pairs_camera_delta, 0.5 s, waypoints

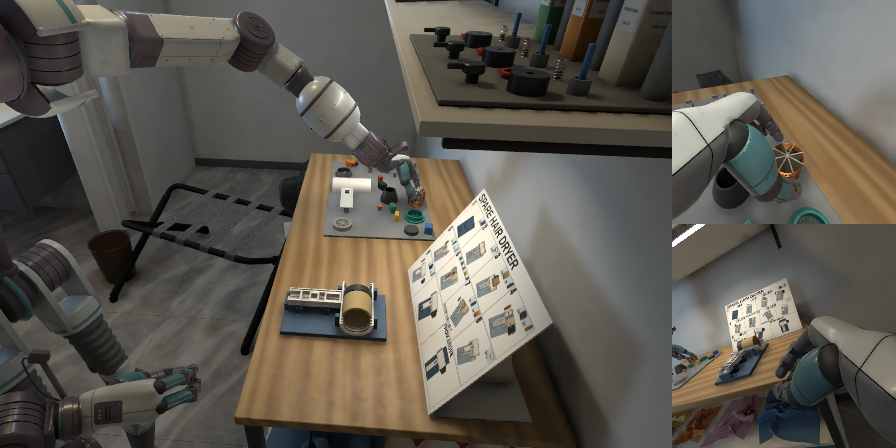R -283 279 765, 39 -1 92, 92 -2 -39, 6, tips 22 45 153, 30 71 155, 6 71 154. L 265 -116 1382, 52 78 34, -27 53 -80, 45, tips 22 -13 153, 22 -103 155, 9 -54 93. Base. Camera 728, 2 -83 -56

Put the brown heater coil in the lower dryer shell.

R: position x=+0 y=+0 z=+0 rotation rx=+0.0 ry=+0.0 rz=-0.1 grip=+1 thumb thumb_x=+0 thumb_y=+1 thumb_z=-1 index index_x=+0 index_y=+0 index_z=+0 middle middle_x=+0 middle_y=+0 middle_z=+0 | L: position x=+0 y=+1 z=+0 rotation rx=+0.1 ry=+0.0 rz=-0.1 grip=-7 thumb thumb_x=+0 thumb_y=-5 thumb_z=+0 index index_x=+0 index_y=+5 index_z=+0 middle middle_x=-1 middle_y=+0 middle_z=+0 | base forward=+0 left=+0 turn_left=+0.0
